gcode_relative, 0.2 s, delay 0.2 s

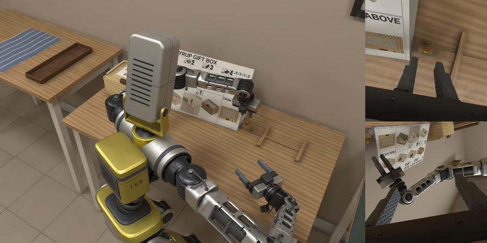R 337 -214 160, 17 99 -4, -99 17 0, 90. L 585 37 122, 35 14 -93, 37 -93 0, 28. Base. Camera -369 -726 1150, 45 59 -67, 79 -61 0

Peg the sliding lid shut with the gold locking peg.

T2 G91 G1 X2.7 Y0.9 Z-9.3
